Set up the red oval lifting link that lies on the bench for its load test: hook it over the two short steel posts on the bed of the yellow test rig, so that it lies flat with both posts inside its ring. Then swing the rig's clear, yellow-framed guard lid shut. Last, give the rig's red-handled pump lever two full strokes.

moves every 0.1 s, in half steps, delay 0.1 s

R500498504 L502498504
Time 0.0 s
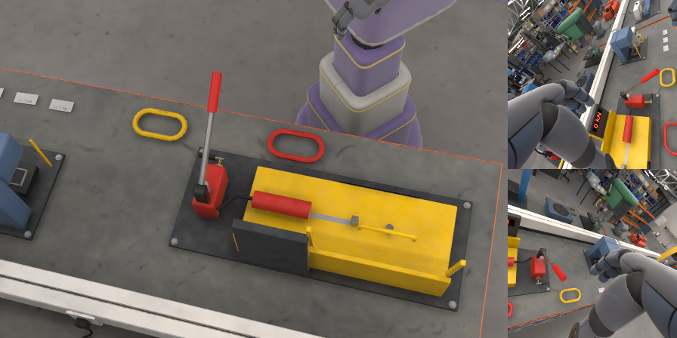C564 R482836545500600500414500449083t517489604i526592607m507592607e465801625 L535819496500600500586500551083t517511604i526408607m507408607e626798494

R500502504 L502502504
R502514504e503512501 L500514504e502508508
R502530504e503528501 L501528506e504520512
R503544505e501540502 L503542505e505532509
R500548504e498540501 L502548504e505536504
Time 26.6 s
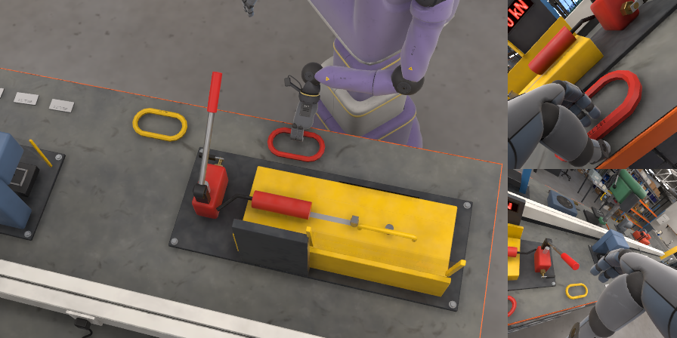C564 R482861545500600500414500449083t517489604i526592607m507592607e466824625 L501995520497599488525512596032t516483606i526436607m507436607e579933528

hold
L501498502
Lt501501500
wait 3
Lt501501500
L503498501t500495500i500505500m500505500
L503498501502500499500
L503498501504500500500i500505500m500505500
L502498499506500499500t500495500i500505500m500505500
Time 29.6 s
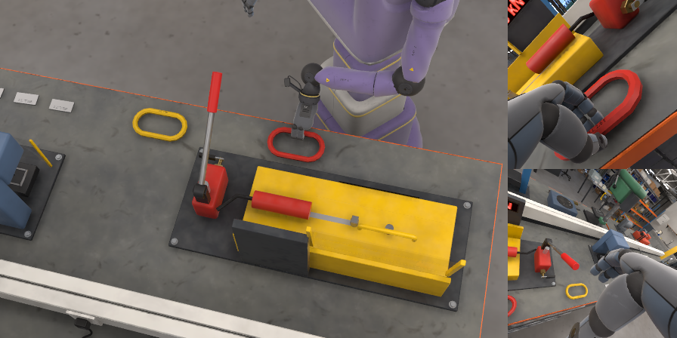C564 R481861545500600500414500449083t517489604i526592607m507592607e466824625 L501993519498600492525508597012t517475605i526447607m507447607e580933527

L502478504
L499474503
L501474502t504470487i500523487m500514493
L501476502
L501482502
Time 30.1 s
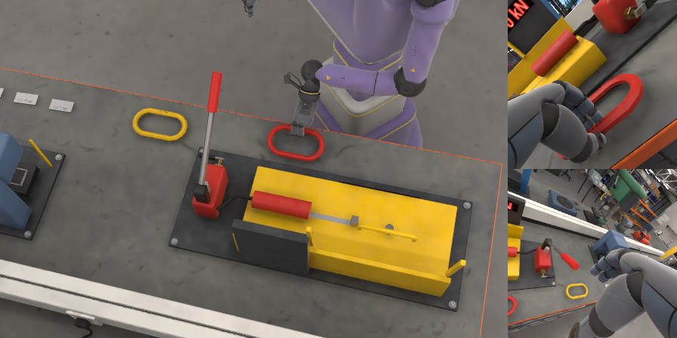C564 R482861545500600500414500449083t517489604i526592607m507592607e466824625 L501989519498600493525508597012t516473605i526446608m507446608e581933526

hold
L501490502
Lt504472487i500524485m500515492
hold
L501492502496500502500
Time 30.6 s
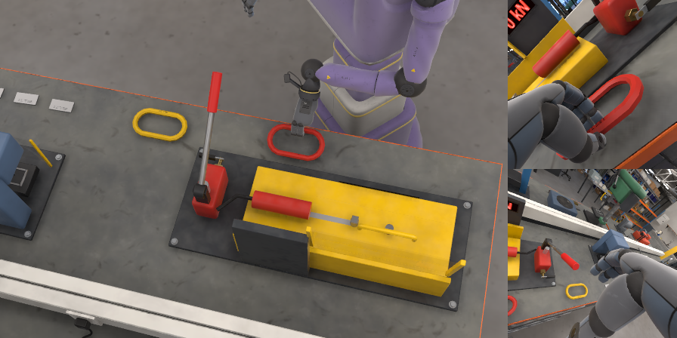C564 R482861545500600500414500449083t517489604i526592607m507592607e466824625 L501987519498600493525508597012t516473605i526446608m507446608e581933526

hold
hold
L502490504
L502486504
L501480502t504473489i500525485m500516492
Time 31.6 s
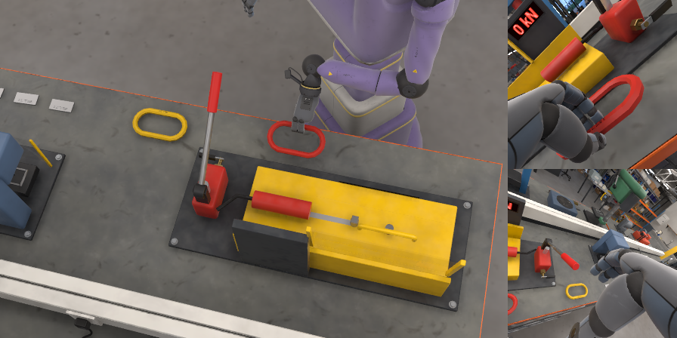C564 R482861545500600500414500449083t517489604i526592607m507592607e466824625 L501981519497600491525510596012t516473605i526446608m507446608e582932525

L515450490494500501500e508492477
L519450485494500501500e513492477
L523452479494500501500e519490476
L525454475495500503500e523488474
L529456469495498503500e525486471
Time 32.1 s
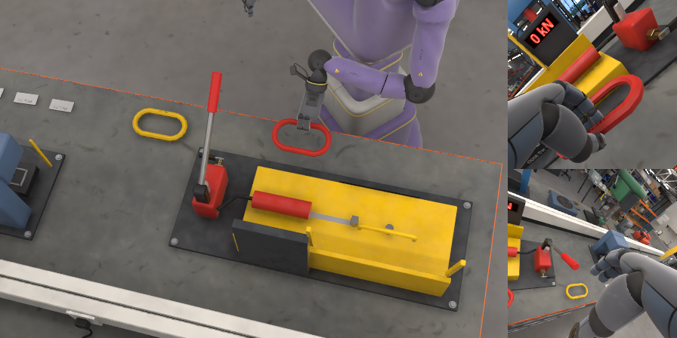C564 R482861545500600500414500449083t517489604i526592607m507592607e466824625 L506969514497599487525513596012t516473605i526446608m507446608e586930520

L532462467494498501500
L535466463492500502500
L535468463
L537472462494500501500
L536476461492500502500
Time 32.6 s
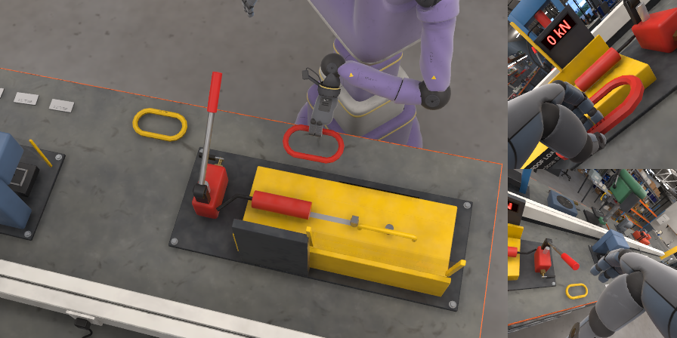C564 R482861545500600500414500449083t517489604i526592607m507592607e466824625 L515962504496599484524516596012t516473605i526446608m507446608e595926512

L535478459
L534478457494500501500e535470468
L534480457492500502500e535468468
L534482457
L536484456494500501500
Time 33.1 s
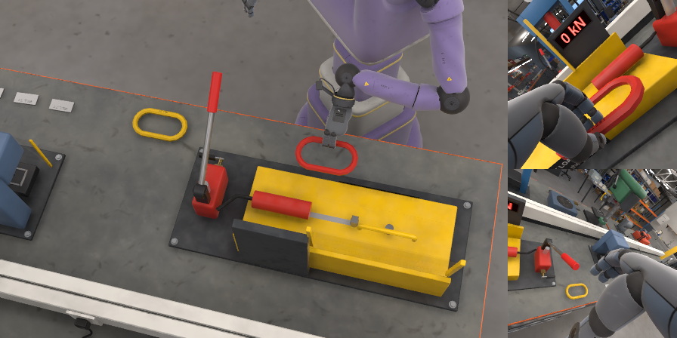C564 R482861545500600500414500449083t517489604i526592607m507592607e466824625 L523958493495598481524520595012t516473605i526446608m507446608e605919504

L534486457494500501500t505473489i500525484m500517491
L533486455492500502500
L533488455492498502500
L535488454492498502500
L533488455e528456476
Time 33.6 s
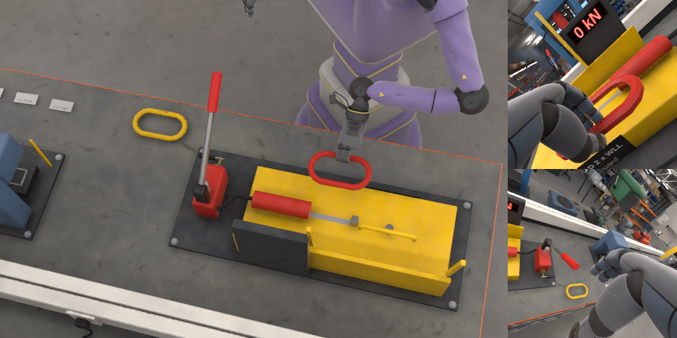C564 R482861545500600500414500449083t517489604i526592607m507592607e466824625 L533957479494597476524524594012t517474605i526446607m507446607e615910499

L532488454494500501500
L532490454
L532492454
L532494454
L530494455
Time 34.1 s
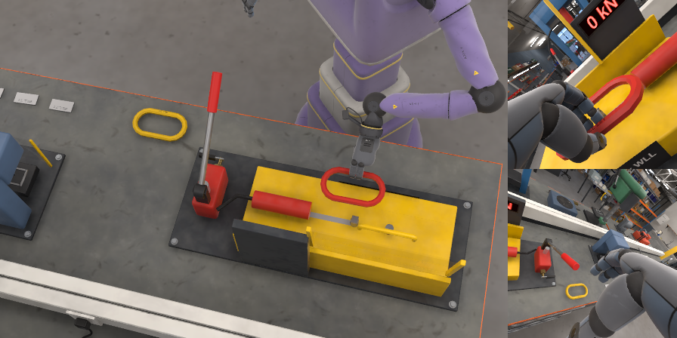C564 R482861545500600500414500449083t517489604i526592607m507592607e466824625 L541956467494597475524526594012t517474605i526446607m507446607e622898493

L528494455
L527494456
L528496458
L525496462
L522498465
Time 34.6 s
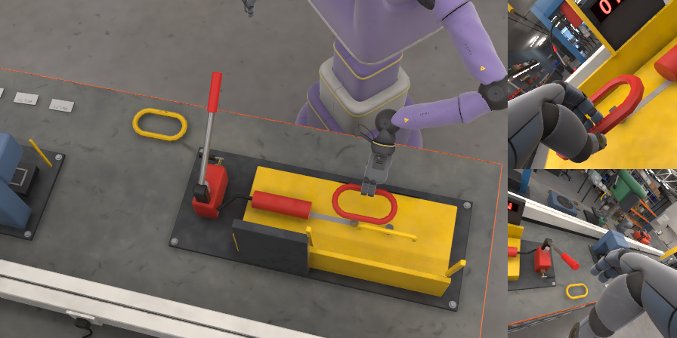C564 R482861545500600500414500449083t517489604i526592607m507592607e466824625 L549957453494597475524526594012t517474605i526446607m507446607e626889490

L518498470
L516500475
L513502482e498492496
L510502488
L504500495
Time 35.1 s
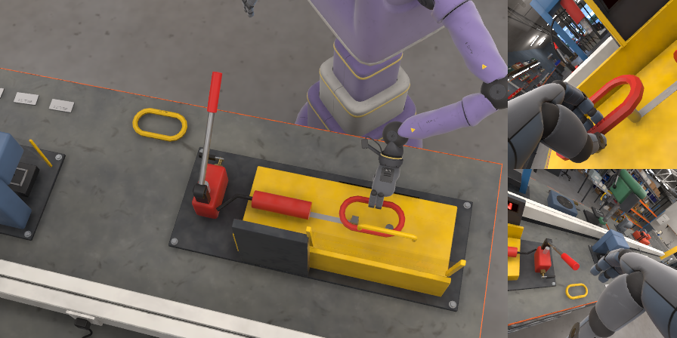C564 R482861545500600500414500449083t517489604i526592607m507592607e466824625 L553960445494597475524526594012t517474605i526446607m507446607e627885489

L503500501
hold
hold
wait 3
L500488504
hold
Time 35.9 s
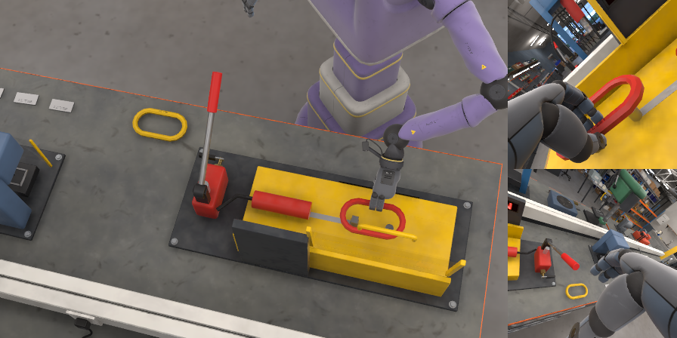C564 R482861545500600500414500449083t517489604i526592607m507592607e466824625 L553961444494597475524526594012t517474605i526446607m507446607e627885489

Lt504474490i500525484m500517491
hold
hold
L500494504
hold
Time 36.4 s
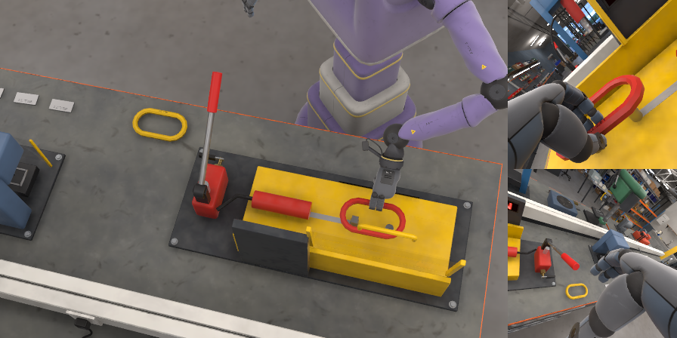C564 R482861545500600500414500449083t517489604i526592607m507592607e466824625 L553961444494597474524526594012t517474605i526447607m507446607e627885489

L502496504
L501500502
L502504504
L501504502
L499502503
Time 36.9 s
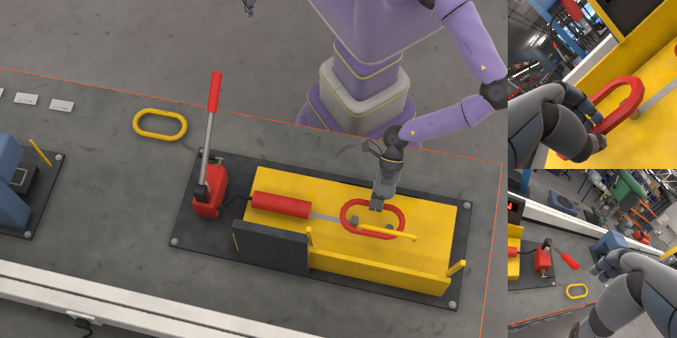C564 R482861545500600500414500449083t517489604i526592607m507592607e466824625 L553962444494597475524526594012t517475605i526447607m507447607e626887490

L500502504
L500502504
L502504504
L500502504
L500502504
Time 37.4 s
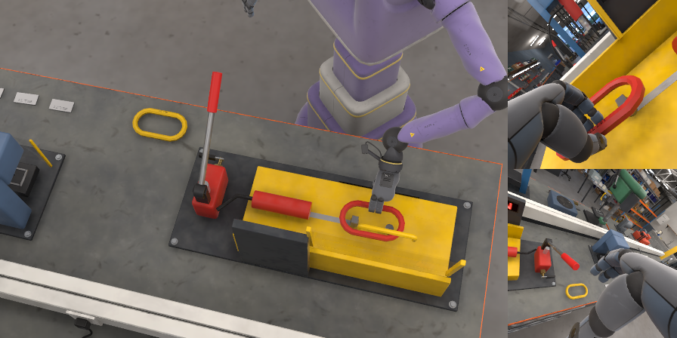C564 R482861545500600500414500449083t517489604i526592607m507592607e466824625 L553966444494596474524526594012t517475605i526447607m507447607e626890491

L501502502
L501504502
L502504504
L500504504501502502500
L501502502503502501500
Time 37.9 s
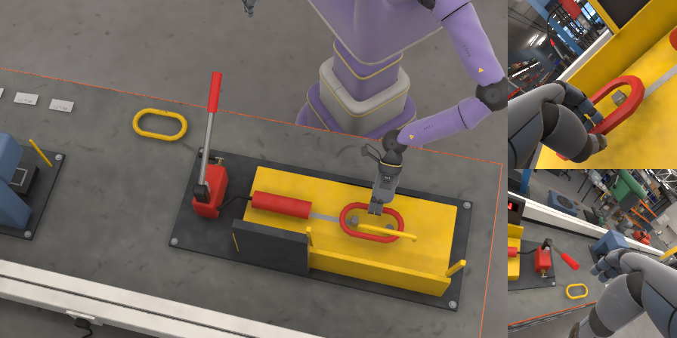C564 R482861545500600500414500449083t517489604i526592607m507592607e466824625 L553968444494597475524526594012t517475605i526447607m507447607e625893492

L501502502503500501500
L501502502502500499500
L499502503504500500500
L499502503504500500500
L501502502504500498500
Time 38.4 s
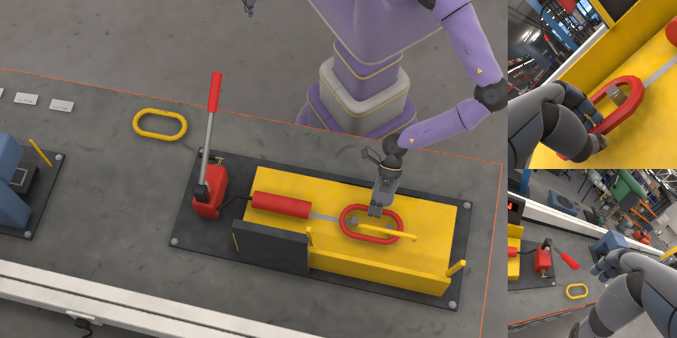C564 R482861545500600500414500449083t517489604i526592607m507592607e466824625 L553972444494598479525522594012t517475605i526447607m507447607e625894492

L501502502502500499500
L499502503503500501500
L500504504504500500500
L502504504504500498500
L501504502504500498500t504471489
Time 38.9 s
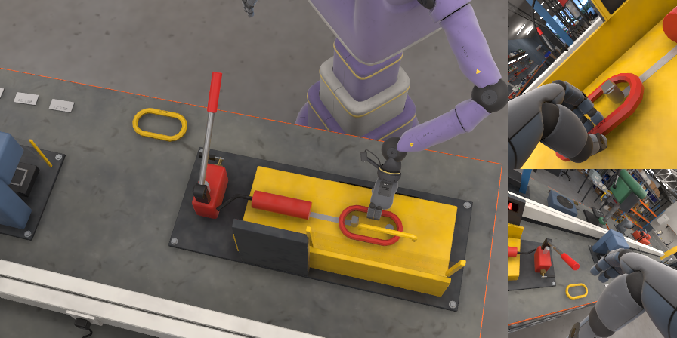C564 R482861545500600500414500449083t517489604i526592607m507592607e466824625 L553975444495599484525516596012t517475605i526448607m507448607e623895492

L501502502
L499500503t505469488
L502500504
L502500504
L501492502498500501500
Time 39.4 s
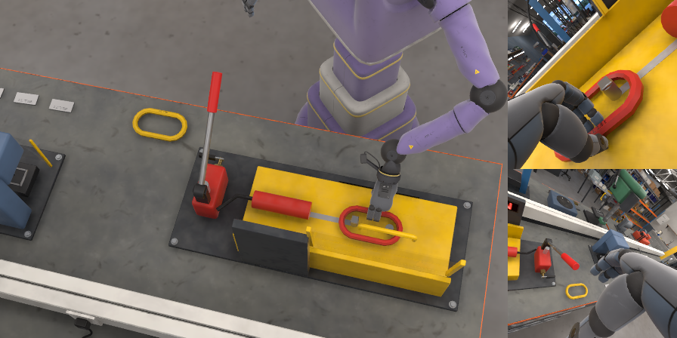C564 R482861545500600500414500449083t517489604i526592607m507592607e466824625 L553976443496599487525514596012t517477606i526449606m507449606e623896492

hold
L500494504
hold
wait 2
L502492504
hold
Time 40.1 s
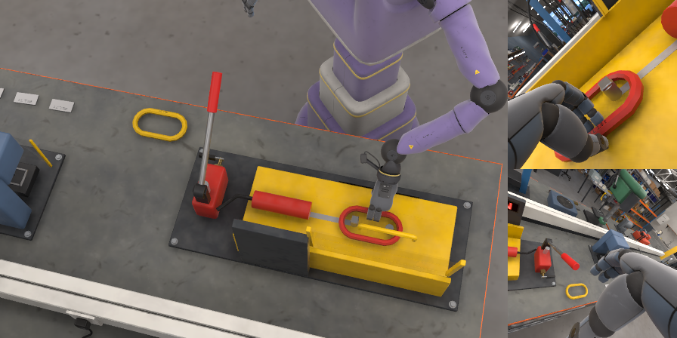C564 R482861545500600500414500449083t517489604i526592607m507592607e466824625 L553976443496599487525514596012t517477606i526449606m507449606e623896492

hold
hold
Lt504468487i500521487m500513493
L502492504
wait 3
L499496503500500500500t502478493i500514492m500508496
Lt500495499i500504498m500502499
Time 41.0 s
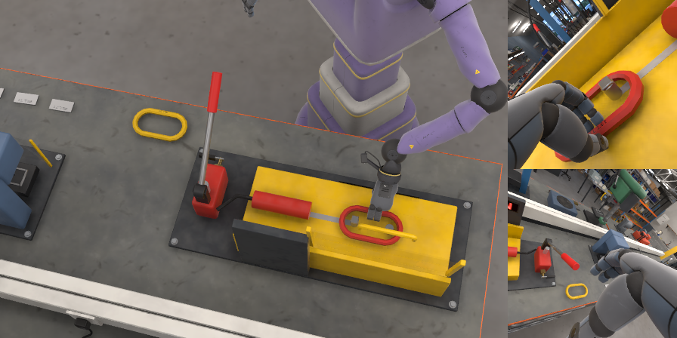C564 R482861545500600500414500449083t517489604i526592607m507592607e466824625 L553976444496599487525514596012t517477606i526449606m507449606e623896492

Lt500502500i500498500m500498500
L502496504t500504500i500497500m500497500
Lt500506500i500493500m500493500
Lt500512499i500484500m500485500
Lt500508499i500487500
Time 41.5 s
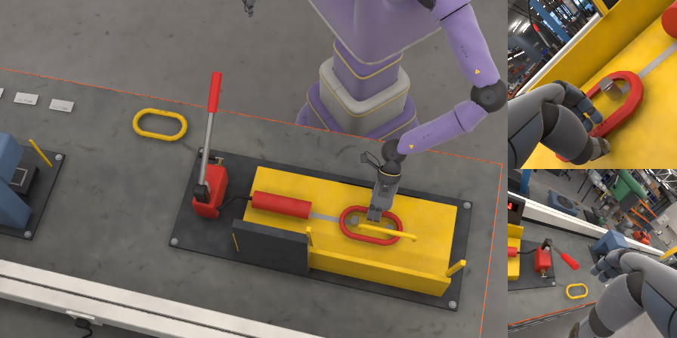C564 R482861545500600500414500449083t517489604i526592607m507592607e466824625 L553976444496599487525514596022t517482606i526444606m507444606e623896492

Lt500504499m500491500
Li500497500
Lt500499500
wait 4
L499490503
L499482503502500499500
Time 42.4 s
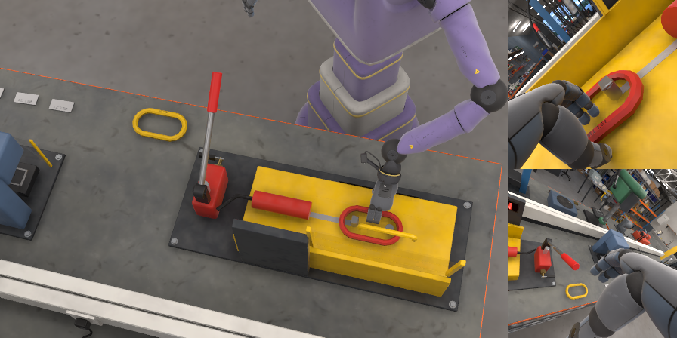C564 R482861545500600500414500449083t517489604i526592607m507592607e466824625 L553976444496599487525514596039t517487605i526432606m507432606e623896492

L501466502
L503450501
L503436501
L501426502
L503418501502500499500
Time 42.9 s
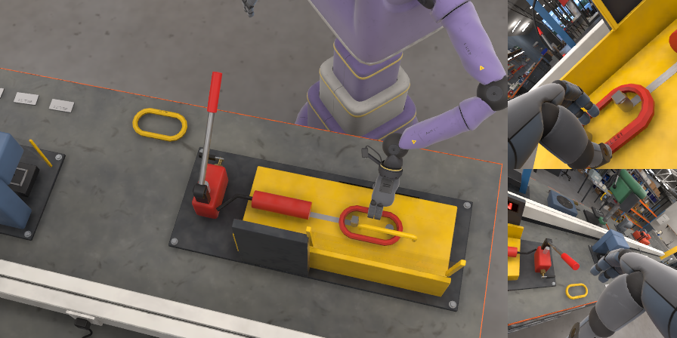C564 R482861545500600500414500449083t517489604i526592607m507592607e466824625 L553965443496599488525513596039t517487605i526432606m507432606e625888489

L502410499
L504406498
L505406497
L504406495502500499500
L504408495e482386500
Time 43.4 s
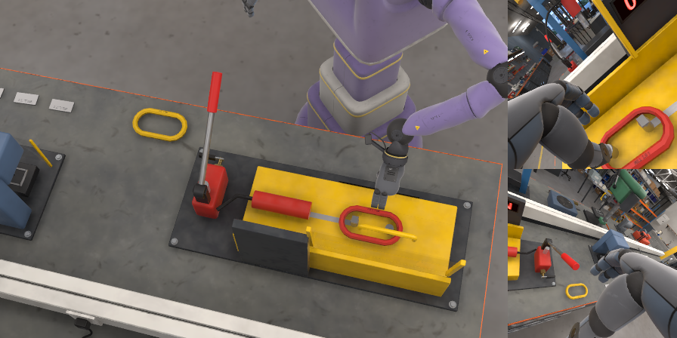C564 R482861545500600500414500449083t517489604i526592607m507592607e466824625 L554941442496599488525512596039t517487605i526432606m507432606e624861483

L505408493
L506408490
L505408488502500499500
L503408485e485416528
L503408480e482420530
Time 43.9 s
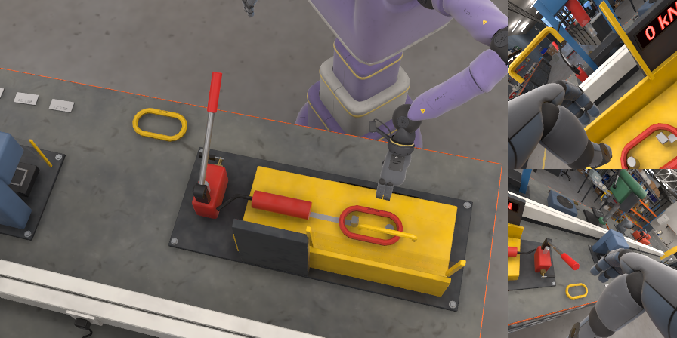C564 R482861545500600500414500449083t517489604i526592607m507592607e466824625 L555917439497599490525511596039t517487605i526432606m507432606e620833486

L502410478e481426533
L503410476
L501414472502500499500
L500416466
L500420462
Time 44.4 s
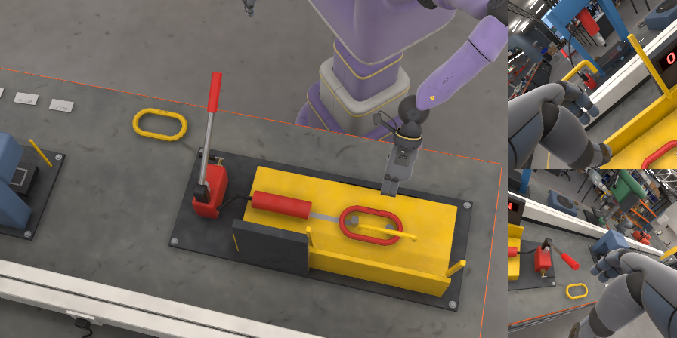C564 R482861545500600500414500449083t517489604i526592607m507592607e466824625 L555896432497600490525510596039t517487605i526432606m507432606e615814495

L500422453
L496430446
L493444436502500499500
L491460428
L488482427
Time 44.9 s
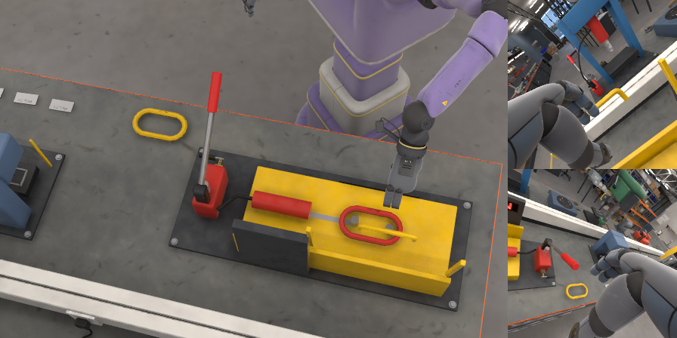C564 R482861545500600500414500449083t517489604i526592607m507592607e466824625 L554877415498600492525509597039t517487605i526432606m507432606e612812495

L487500432
L489512445500500500500
L495516460
L498514474
L498508488
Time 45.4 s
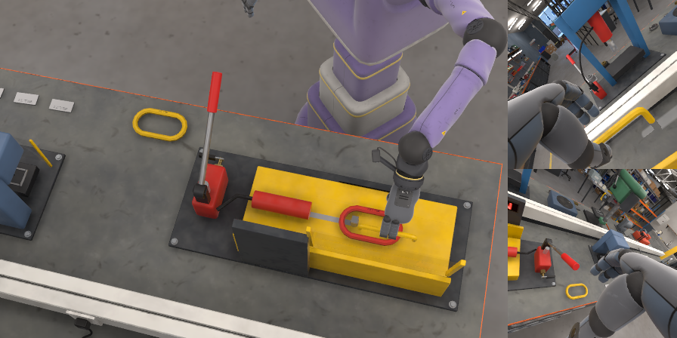C564 R482861545500600500414500449083t517489604i526592607m507592607e466824625 L551879399498600493525507597039t517487605i526432606m507432606e604823485

L499502498
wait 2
L502496504
hold
L502500504t500495500i500504500m500504500
L500508504
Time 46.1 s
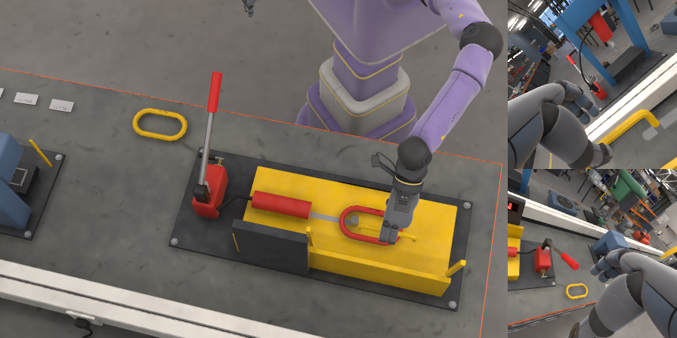C564 R482861545500600500414500449083t517489604i526592607m507592607e466824625 L551880398498600492525508597039t517487605i526432606m507432606e602825484

L500516504i500504500m500504500
L502524504t500496500m500501500
L502530504t501487497i500508498m500504499
L502532504498500501500t500495499i500503499m500501500e488506495
L502526504t501487497i500510498m500505499
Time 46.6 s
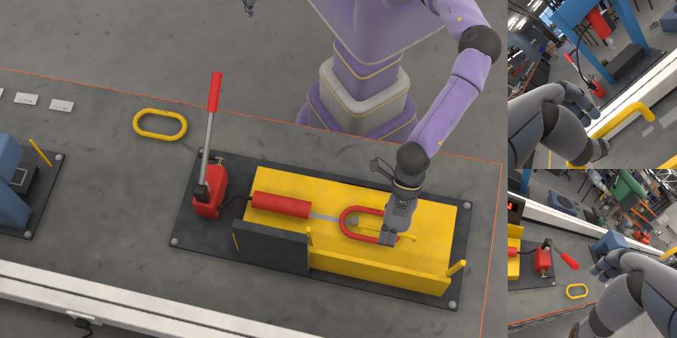C564 R482861545500600500414500449083t517489604i526592607m507592607e466824625 L551887397498600492525508597023t517477604i526439605m507439605e601827483

L500518504t500507501i500498501m500498501
L500510504
Lt499510502
Lt500505501
hold
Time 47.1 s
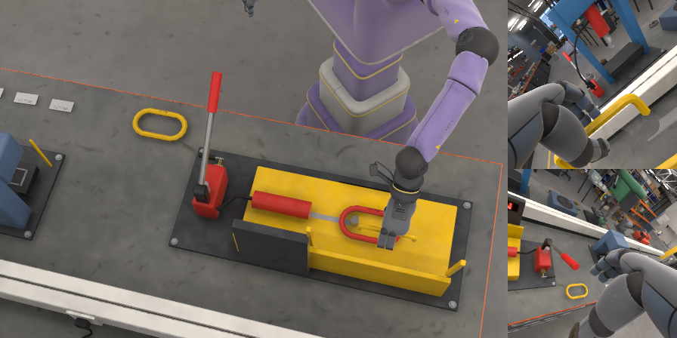C564 R482861545500600500414500449083t517489604i526592607m507592607e466824625 L550891397498600492525509596029t517482605i526438606m507438606e600828482

hold
hold
Lt500499500
L503498505
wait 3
Lt500495500i500504500m500504500
hold
Li500504500m500504500
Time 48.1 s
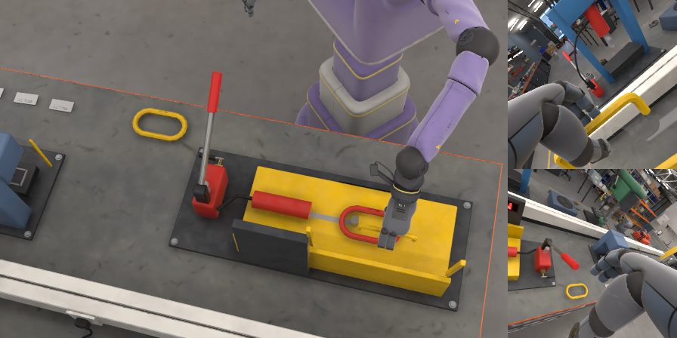C564 R482861545500600500414500449083t517489604i526592607m507592607e466824625 L551891397498600492525509596028t517481605i526438606m507438606e600828482

Lt500496500i500504500m500504500
Li500504500m500504500
Lt499497500i500504500m500504500
Lt499497500i500504500m500504500
Lt500496500i500504500m500504500
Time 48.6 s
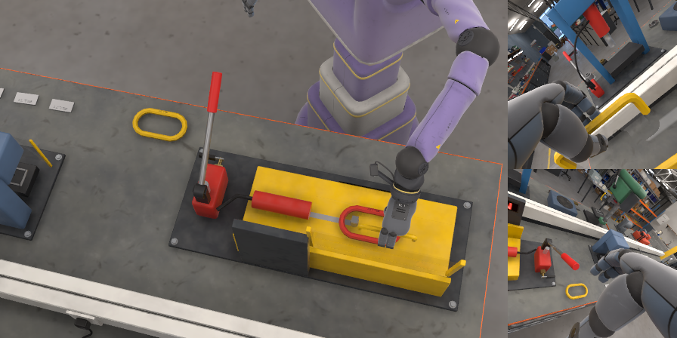C564 R482861545500600500414500449083t517489604i526592607m507592607e466824625 L551891397498600492525509596016t517476605i526444606m507444606e600828482

Lt500496500i500504500m500504500
Lt500496500i500504500m500504500
Lt500496500i500504500m500504500
Lt500496500i500504500m500504500
Lt500496500i500504500m500504500
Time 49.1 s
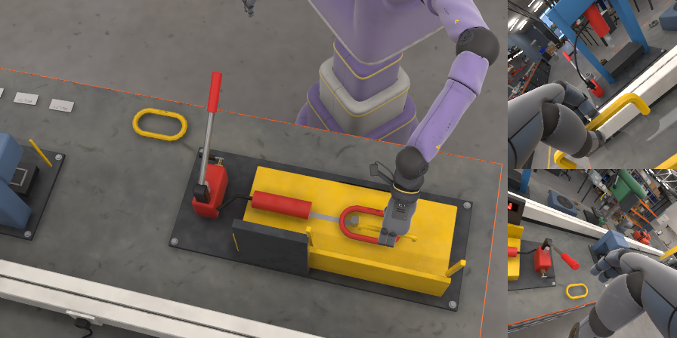C564 R482861545500600500414500449083t517489604i526592607m507592607e466824625 L551891397498600492525509596004t517470606i526451606m507451606e600828482

Lt500499500i500501500m500501500
Lt500496499i500501499
Lt501492497i500503498m500501499
Lt501488496i500506497m500502499
Lt501489496m500502499
Lt501489496i500506497m500502499
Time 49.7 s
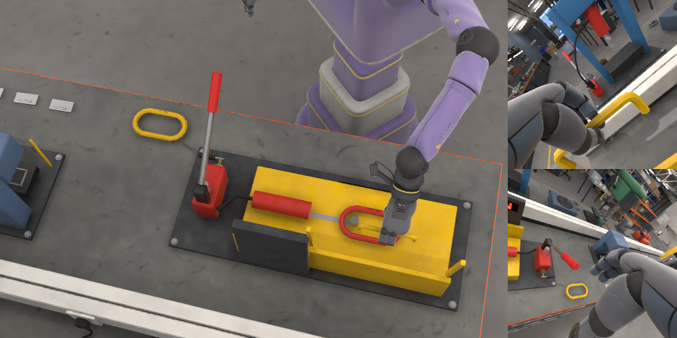C564 R482861545500600500414500449083t517489604i526592607m507592607e466824625 L551892397498600492525509596000t517466605i526455605m507455605e600828482

L500494504497500499500
L501494511i500505498
L500494518496500500500m500501500
L503494528494500501500t501492497
L506494537492500502500i500506497m500502499
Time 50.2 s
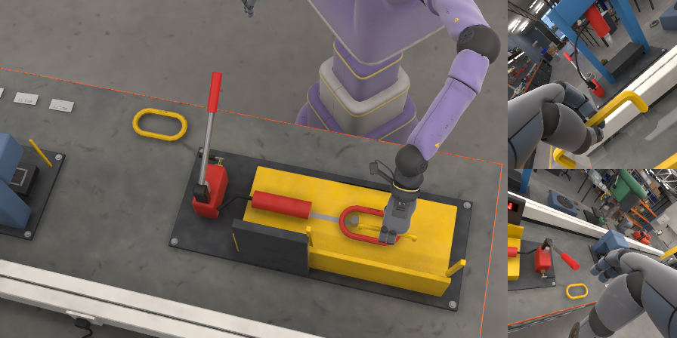C564 R482861545500600500414500449083t517489604i526592607m507592607e466824625 L551892398498600490525510596000t517465604i526455605m507455605e600826483

L510494545492500502500
L511496551490500503500
L513500554490500503500
L516504560490500503500
L517506561488500504500
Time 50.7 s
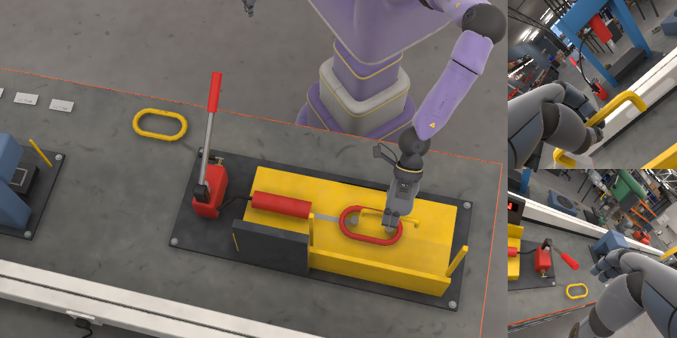C564 R482861545500600500414500449083t517489604i526592607m507592607e466824625 L553892409496598482525519595000t517464604i526455605m507455605e602815490

L515510562487500505500
L515512562486500503500
L514514561488500502500e548522506
L513518559488500502500e537520505
L512522557488500502500
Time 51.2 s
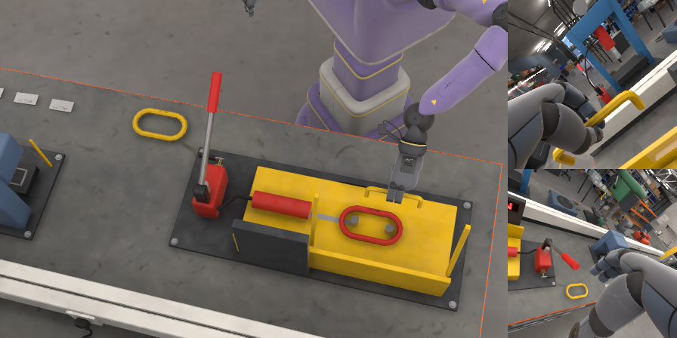C564 R482861545500600500414500449083t517489604i526592607m507592607e466824625 L557895422493596471524530593000t517464604i526456605m507455605e620819493

L514524556488500502500
L515526553488500502500
L514530552486500503500
L514532552487500505500i500506497
L513534550488500504500
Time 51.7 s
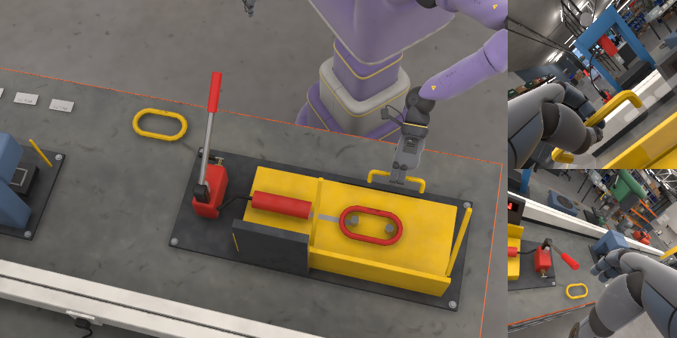C564 R482861545500600500414500449083t517489604i526592607m507592607e466824625 L561903437490591459523542588000t517464604i526456605m507456605e628826493

L513536550488500502500
L512538548488500502500
L513540545488500502500
L514544543488500502500
L512546539486500503500
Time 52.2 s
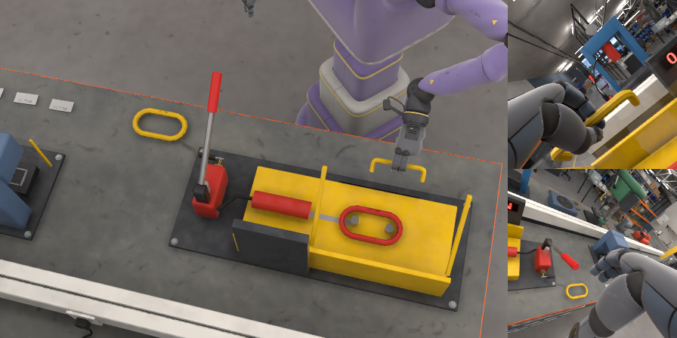C564 R482861545500600500414500449083t517489604i526592607m507592607e466824625 L564913449487585449522553582000t517464604i526456605m507456605e629836490

L511546537487500505500i500505498m500501500
L512548535488500504500t501492497
L510550531488500502500
L509550529486500503500
L508552528486500503500
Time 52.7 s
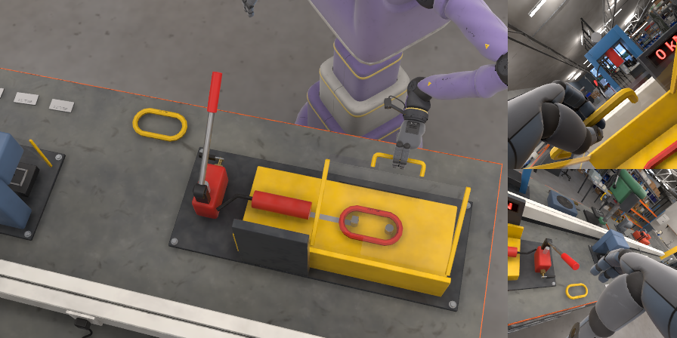C564 R482861545500600500414500449083t517489604i526592607m507592607e466824625 L566926458484578439520563575000t517464604i526456605m507456605e628854485

L507552526488500502500
L506552524488500504500
L506552520488500504500
L505552518488500502500
L506548515488500502500t501495498i500503499m500500501
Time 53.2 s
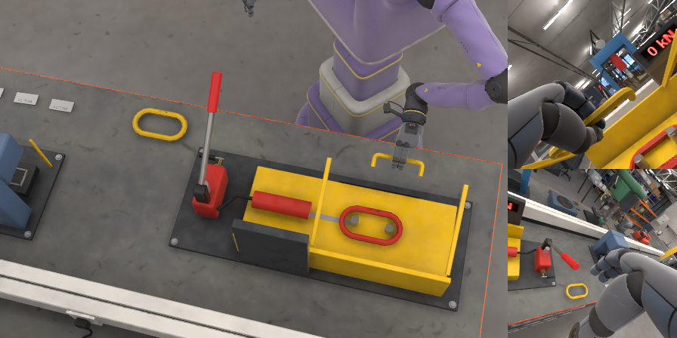C564 R482861545500600500414500449083t517489604i526592607m507592607e466824625 L568941464482569430518572567000t517464604i526456605m507456605e626875486

L504542512490500503500t500501500i500499500m500498501
L503536510492500502500i500499500
L502530508494500501500t500499500
L501520506495500503500t500496499i500501499
L500512504t501491498i500505498m500502500
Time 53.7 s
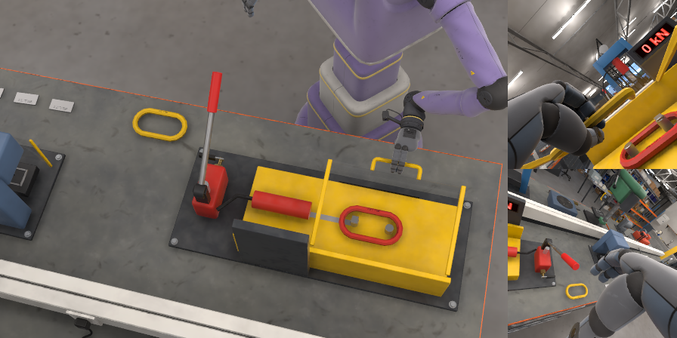C564 R482861545500600500414500449083t517489604i526592607m507592607e466824625 L568953466481562424516578560000t517466605i526455606m507455606e625889490

L502504504498500501500t501489496i500506497m500503499
L502500504i500506497
Lt500497499i500501499m500499500
Lt500500501i500500501m500499501
Lt500500501i500500501
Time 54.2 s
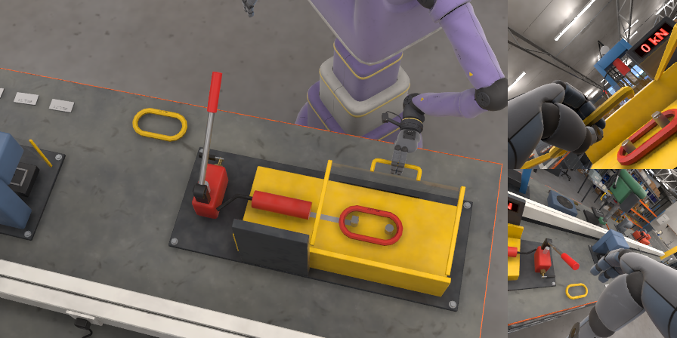C564 R482861545500600500414500449083t517489604i526592607m507592607e466824625 L568955467480561423516579559000t517464604i526456605m507456605e625891491

Lt500499500i500501500
Lt500496499i500502499
L502500504t501491496i500505497m500502498
L502504504t501489495i500506496m500503498
L502508504498500501500t501492497i500505498m500502499
L500510504t500499500i500501500m500499501
L500510504498500501500
